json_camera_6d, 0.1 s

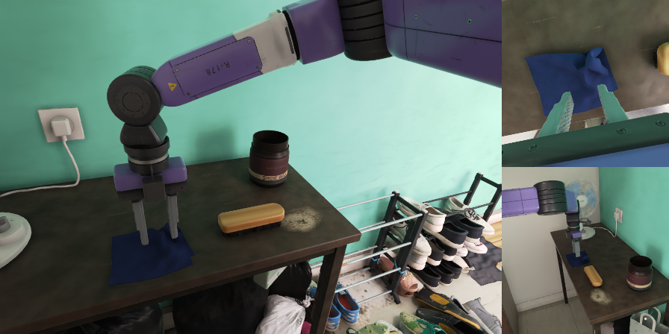R -172 124 562, -4 88 47, 93 -14 35, 41. Camera 443, 4 -88 -48
{"arm": {"position": [-0.172, 0.124, 0.562], "rotation": [-0.374, -0.454, 0.809, 0.927, -0.144, 0.347], "gripper": 0.041}}

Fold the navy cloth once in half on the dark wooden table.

{"arm": {"position": [-0.168, 0.154, 0.540], "rotation": [-0.373, -0.458, 0.807, 0.927, -0.146, 0.345], "gripper": 0.037}}
